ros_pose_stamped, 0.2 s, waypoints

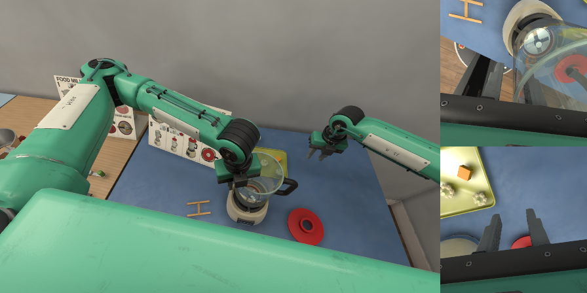R 563 -290 981, 0 0 -100, -4 -100 0, 36. L 337 5 1084, -2 -7 -100, 37 -93 6, 28. Base. Head 12 54. Camera 127 13 1569, 57 12 -82, 20 -98 0
right_pose: {position: {x: 0.5632, y: -0.2897, z: 0.9810}, orientation: {x: -1.000, y: 0.022, z: 0.001, w: 0.001}}
right_gripper: {position: 0.0362}
left_pose: {position: {x: 0.3366, y: 0.0054, z: 1.0836}, orientation: {x: 0.982, y: 0.186, z: -0.017, w: 0.032}}
left_gripper: {position: 0.0282}
base: {forward: 0.0000, left: 0.0000, turn_left: 0.000}
head: {pan: 0.201, tilt: 0.951}

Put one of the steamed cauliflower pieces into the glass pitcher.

right_pose: {position: {x: 0.5631, y: -0.2897, z: 0.9809}, orientation: {x: -1.000, y: 0.022, z: 0.001, w: 0.001}}
left_pose: {position: {x: 0.3362, y: 0.0072, z: 1.1050}, orientation: {x: 0.982, y: 0.186, z: -0.017, w: 0.032}}
base: {forward: 0.0000, left: 0.0001, turn_left: 0.000}
head: {pan: 0.204, tilt: 0.950}
